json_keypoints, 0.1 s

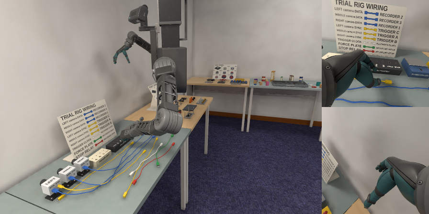R 399 -352 552, 0 0 -100, 100 0 0, 96, tips 15 -12 123, 21 106 124, 4 106 125, -13 107 122. L 298 102 80, -1 -64 -77, -100 7 -4, 14, tips 15 -27 124, 15 -67 125, 6 -43 74, -10 -40 66. Base. Camera 24 1303 681, 4 -95 -30, -100 -3 -4
{"right": {"points": [399.1, -352.3, 671.8, 341.1, -352.4, 551.8, 457.1, -352.4, 551.8], "thumb": [14.9, -12.1, 123.1], "index": [21.1, 105.7, 124.2], "middle": [3.9, 106.3, 125.3], "ring": [-12.5, 106.7, 121.6]}, "left": {"points": [299.9, 178.8, 172.2, 281.5, 103.5, 79.1, 315.2, 101.2, 80.4], "thumb": [14.8, -26.5, 124.1], "index": [15.1, -67.3, 125.4], "middle": [6.1, -43.3, 73.9], "ring": [-10.0, -40.4, 65.8]}, "base": [0.0, 0.0, 0.000]}

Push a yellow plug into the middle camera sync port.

{"right": {"points": [398.8, -352.1, 671.5, 340.8, -352.1, 551.5, 456.8, -352.0, 551.5]}, "left": {"points": [303.2, 164.2, 148.8, 283.0, 88.6, 56.3, 316.6, 85.9, 57.3], "thumb": [14.6, -26.5, 124.2], "index": [14.8, -67.6, 125.0], "middle": [6.0, -43.5, 74.1], "ring": [-9.9, -40.5, 66.1]}, "base": [0.1, 0.0, 0.000]}
